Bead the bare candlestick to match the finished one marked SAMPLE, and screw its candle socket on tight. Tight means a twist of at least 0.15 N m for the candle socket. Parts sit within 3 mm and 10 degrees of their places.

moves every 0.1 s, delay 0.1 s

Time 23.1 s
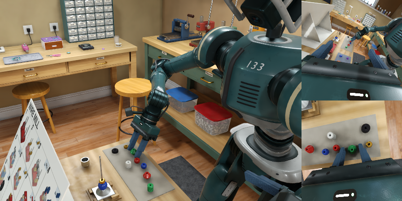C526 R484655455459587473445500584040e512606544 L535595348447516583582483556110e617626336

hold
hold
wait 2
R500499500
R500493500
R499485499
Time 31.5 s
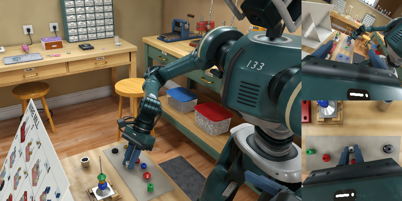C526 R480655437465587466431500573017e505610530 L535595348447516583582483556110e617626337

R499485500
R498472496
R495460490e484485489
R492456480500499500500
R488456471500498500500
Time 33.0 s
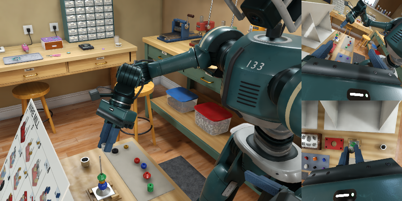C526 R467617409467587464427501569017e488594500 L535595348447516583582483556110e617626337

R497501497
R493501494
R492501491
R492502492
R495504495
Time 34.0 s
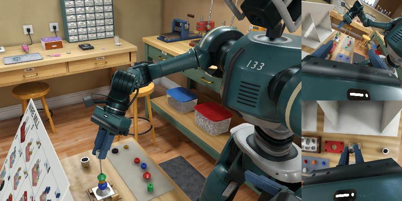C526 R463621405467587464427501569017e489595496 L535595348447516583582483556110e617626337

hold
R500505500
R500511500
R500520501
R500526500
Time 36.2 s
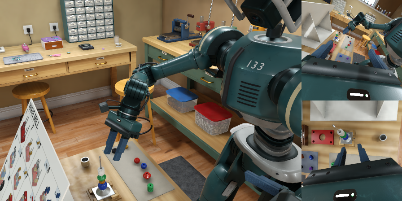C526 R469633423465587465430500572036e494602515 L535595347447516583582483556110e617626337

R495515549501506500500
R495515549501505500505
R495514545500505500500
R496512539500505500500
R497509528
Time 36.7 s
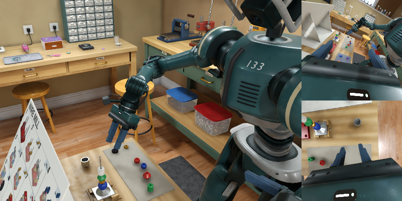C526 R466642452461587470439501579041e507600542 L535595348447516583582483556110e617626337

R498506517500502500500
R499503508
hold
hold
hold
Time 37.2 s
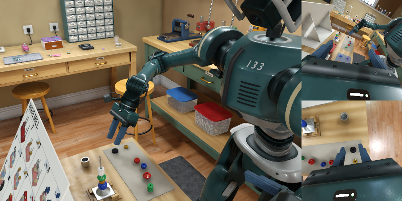C526 R465644458461587471441501581041e509598546 L535595348447516583582483556110e617626337

R500505500
R500510500
R501516499
R501520499
R500518500e501503499
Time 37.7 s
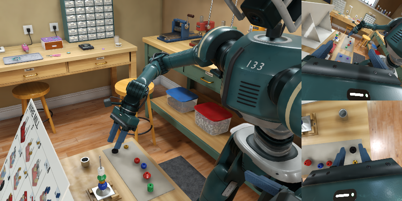C526 R466650458461587471441501581041e510601545 L535595348447516583582483556110e617626337

R500513500
R500508500
R501508500
hold
hold
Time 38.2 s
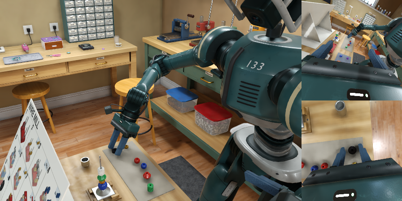C526 R466655458460587471441501581041e511602545 L535595348447516583582484556110e617626337

R500501500500500500473
hold
hold
hold
hold
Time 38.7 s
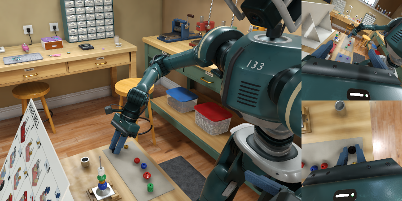C526 R466655458460587471441500581024e511602545 L535595348447516583582483556110e617626337

hold
R500500500
R500495500
R500488499
R500477496
R501469491
R502466479500498500500
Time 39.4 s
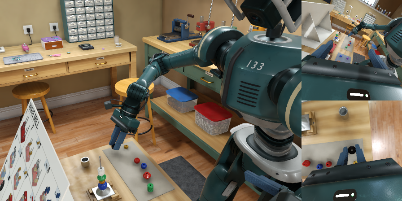C526 R466646456460587470441501581024e509600544 L535595348447516583582483556110e617626337

R503468468501495500500
R503470461501494500500
R503472459500495500500
R503473459499495500500
R504472458499494500500e478491459
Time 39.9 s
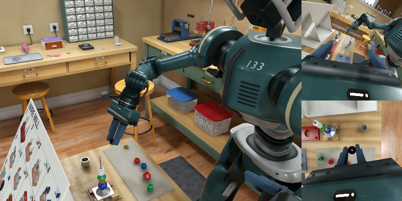C526 R468630436463587467434500575024e497600526 L535595348447516583581483556110e617626337

R503473457500494500500
R502475458500495500500
R499481461500496500500
R495487465500497500500
R494494474
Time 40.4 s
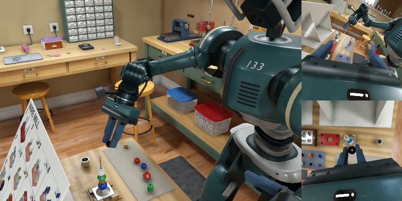C526 R468618414467588465428500569024e489594504 L535595348447516583581483556110e617626336

R495498484
R497499492499500501500
hold
hold
hold
hold
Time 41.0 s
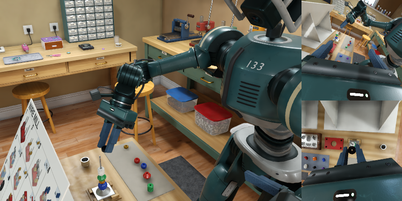C526 R467617410466587464427500569024e488594500 L535595348447516583582483556110e617626336

R497501497
R493501493
R491501490
R491502490
R494504494
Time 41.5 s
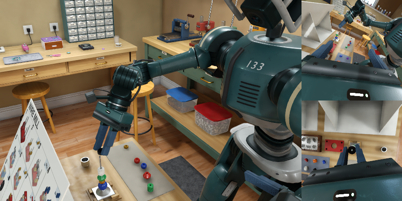C526 R464618406466587464427500569024e488594498 L535595348447516583581483556110e617626336

R498506498
R500507500
R500506500
R500503500
hold
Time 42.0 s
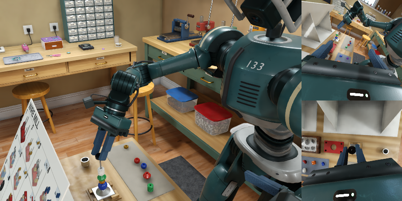C526 R463621405466587464427500569024e488595497 L535595348447516583582483556110e617626337

hold
R500505500
R501511500
R501516500
R500518500
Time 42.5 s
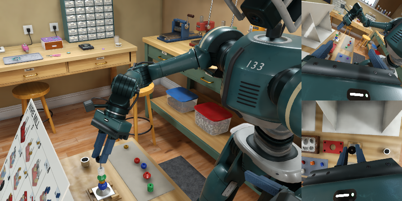C526 R463625405466587464427500569024e489597497 L535595348447516583582483556110e617626337

R500516500
R500511500500500500515
R500505500500500500512
hold
R500500500
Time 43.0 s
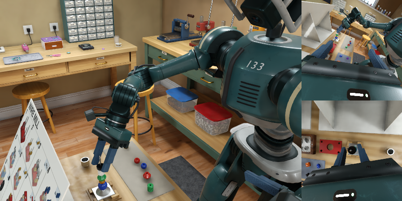C526 R463630405466587464427500569036e490599498 L535595348447516583582483556110e617626336

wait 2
R504498503
R508495508
R514491517
R519489527
R517497537500502499500
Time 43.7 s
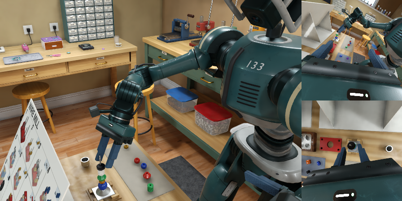C526 R466628409466587464427500569036e490599502 L535595347447516583582483556110e617626336

R511508544500504499500
R507515546501505500500
R505517546501506500500
R505517547500506499500
R505517547500505499503
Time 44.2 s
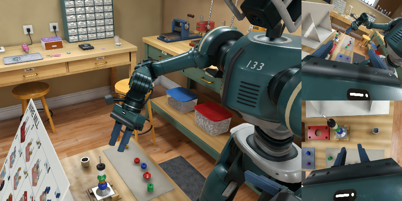C526 R472632435464587467433500575036e498601529 L535595347447516583582483556110e617626337

R504518547501505500500
R504518546501505500496
R504517542500505499500
R504514537500504500500
R503510526500503500500
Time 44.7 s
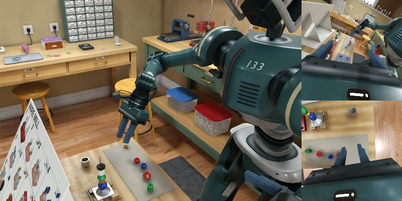C526 R474642459461587471441501581035e512596550 L535595348447516583582483556110e617626337

R502506515
R500503507
hold
hold
R500500500
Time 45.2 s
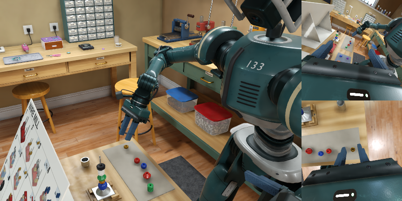C526 R475644465461587471442501582035e515594554 L535595348447516583582483556110e617626337

hold
R500504500
R500509500
R500516500
R500520500
R501518500
R500513500
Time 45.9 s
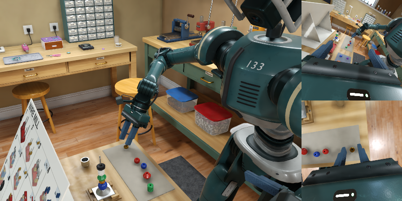C526 R475650465461587471442501582035e516596553 L535595348447516583582483556110e617626336

R500510500
R500507499
R500504500
hold
hold
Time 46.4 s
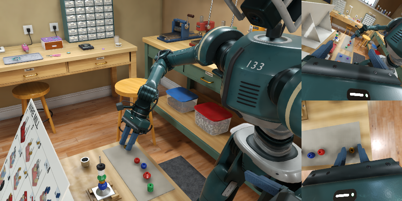C526 R475655465460587471442501582034e516598553 L535595348447516583582484556110e617626336

R501501500501501500474
hold
hold
R499501502
hold
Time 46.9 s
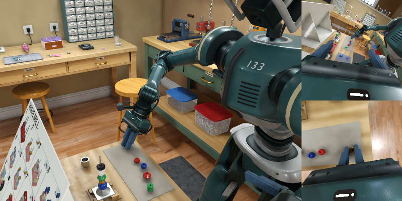C526 R475655465460587472443500582017e516599552 L535595348447516583582483556110e617626336

hold
hold
R499495501
R499487500e497493501
R499474493500499500500e492491498
R498465485500498500500
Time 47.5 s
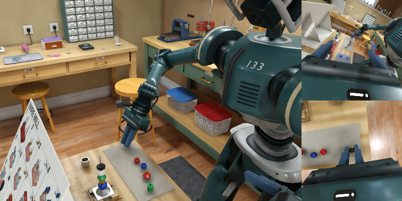C526 R475651465460587472443500582017e516597553 L535595348447516583582483556110e617626337

R497465472500497500500
R495470460500495500500
R494473453500494500500
R494474452500495500500
R494474453499495500500
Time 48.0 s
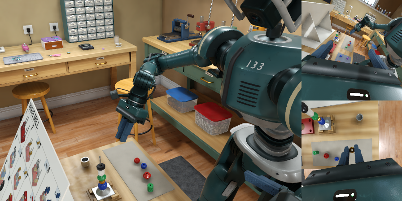C526 R473633443463588469436500577017e500600533 L535595348447516583581483556110e617626337

R494474454499494500500
R494474453500494500500e477490454
R494476453500495500500
R492480456500496500500
R490486461499497501500
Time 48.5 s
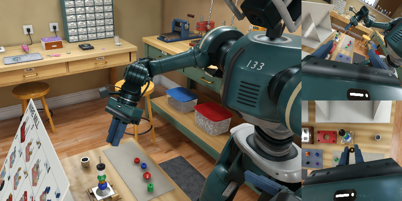C526 R470620418467588466429500570017e489595508 L535595347447516583581483556110e617626337

R491492471499498501500
R493497482
R496499492
hold
hold
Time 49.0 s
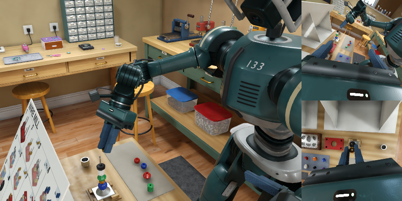C526 R467617409467587464427500569017e488594499 L535595348447516583582483556110e617626337

hold
hold
R496501497
R493501493
R492501492
R493502493
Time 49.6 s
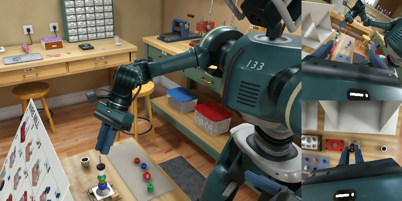C526 R464618407467587464427500569017e488593497 L535595347447516583581483556110e617626337

R496504495
R498506498
R499506500
R500505500
R500503500
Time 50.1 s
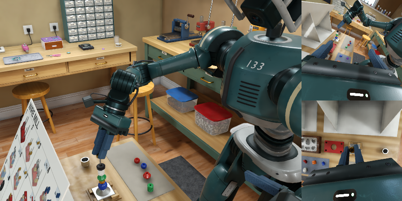C526 R463621405467587464427500569017e488594496 L535595348447516583582483556110e617626337

R500501500
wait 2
R500504500
R500508500
R500513500
R500513500
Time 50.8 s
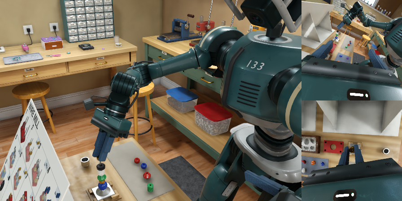C526 R463623405467587464427500569017e489596497 L535595348447516583582483556110e617626337

R500511500
R500508500500500500515
R500505500500500500512
hold
hold
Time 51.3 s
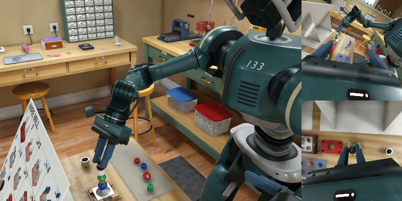C526 R463628405467587464427500569029e489598497 L535595348447516583582483556110e617626337

hold
hold
R504497504
R508494510
R516491518
R522491525500498500505
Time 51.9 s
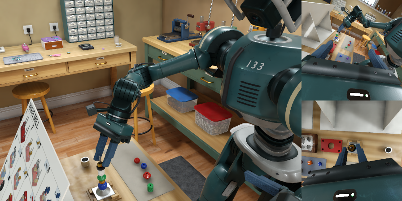C526 R466626408467587464427500569029e490597502 L535595347447516583582483556110e617626337

R521498525500492500500
R517506522501486499500
R514512521501483499500
R514515521500482500500
R514516521500482500500
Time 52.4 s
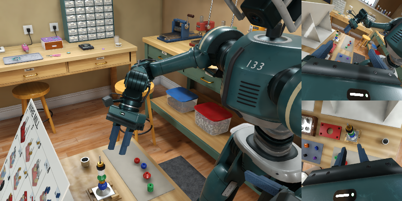C526 R475628421475587459415500552034e493599518 L535595347447516583582483556110e617626337

R513515520500482500500
R513515520500482500500
R513516521500482499504
R513517522500483499500
R513516522500483500500
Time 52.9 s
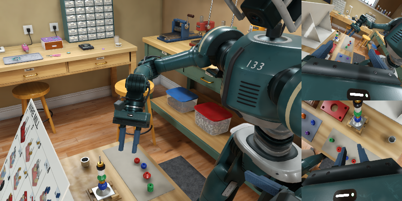C526 R482636433490587452402500521038e500599533 L535595348447516583582483556110e617626337

R512514521500483500500
R510513518500485500500
R507510513500489500500
R505506509500494500503
R502503504500497500500
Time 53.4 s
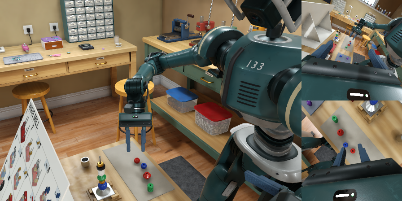C526 R488643442503587451400500495038e505598542 L535595348447516583582483556110e617626337

hold
R500500500500500500496
hold
hold
hold
